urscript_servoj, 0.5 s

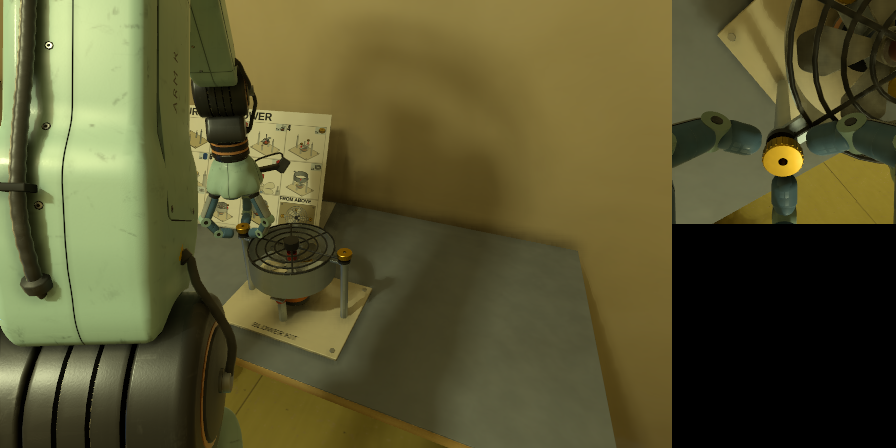R joints -28 17 117 -6 40 -171, 359 199 141, -1 -1 -100, -92 -39 1, 33, tips 0 -25 132, 21 12 132, -21 13 133. Torso joints 280. Base. Camera -113 -190 526, 78 34 -53, 39 -92 0
servoj([-0.4958, 0.2939, 2.0367, -0.0994, 0.7054, -2.9788])
rq_move(196)
set_thumb([0.000, -0.025, 0.132])
set_index([0.021, 0.012, 0.132])
set_middle([-0.021, 0.013, 0.133])
set_torso([0.280])
set_base([0.000, 0.000, 0.0000])

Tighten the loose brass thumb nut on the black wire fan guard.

servoj([-0.4959, 0.2928, 2.0381, -0.0982, 0.7045, -2.8903])
rq_move(218)
set_thumb([0.000, -0.022, 0.132])
set_index([0.014, 0.008, 0.132])
set_middle([-0.014, 0.008, 0.133])
